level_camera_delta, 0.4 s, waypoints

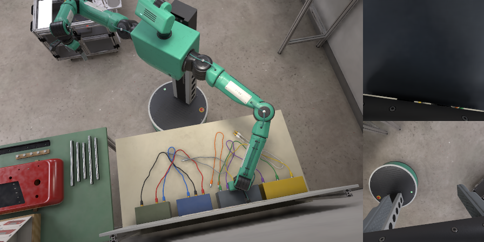R -643 1171 856, 0 100 0, -85 0 53, 110. L 278 1481 126, 0 100 -2, -98 -1 -18, 21. Base. Camera 1546, -3 94 35, 100 3 0

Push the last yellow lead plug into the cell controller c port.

R501500501500500500500 L499497512473500495500 B500500500
